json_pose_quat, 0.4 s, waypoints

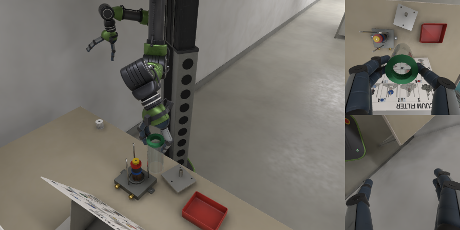R 270 -219 273, 52 0 -85, 85 0 52, 126, tips 0 -75 146, 12 74 147, -12 74 147. L 241 647 314, 1 0 -100, -48 88 -1, 49, tips 0 33 145, 12 -34 147, -12 -33 147. Base. Camera 442 1222 882, -33 -73 -59, -92 38 4
{"right": {"position": [0.270, -0.219, 0.273], "rotation": [0.193, 0.679, 0.682, 0.192], "gripper": 0.126, "thumb": [0.000, -0.075, 0.146], "index": [0.012, 0.074, 0.147], "middle": [-0.012, 0.074, 0.147]}, "left": {"position": [0.241, 0.647, 0.314], "rotation": [0.002, -0.246, 0.969, -0.003], "gripper": 0.049, "thumb": [0.000, 0.033, 0.145], "index": [0.012, -0.034, 0.147], "middle": [-0.012, -0.033, 0.147]}, "base": [0.000, 0.000, 0.000]}

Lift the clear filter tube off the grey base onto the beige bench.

{"right": {"rotation": [0.192, 0.680, 0.682, 0.191]}, "left": {"position": [0.230, 0.683, 0.164], "rotation": [0.002, -0.261, 0.965, 0.001], "gripper": 0.035, "thumb": [0.000, 0.018, 0.141], "index": [0.012, -0.020, 0.144], "middle": [-0.012, -0.019, 0.144]}}
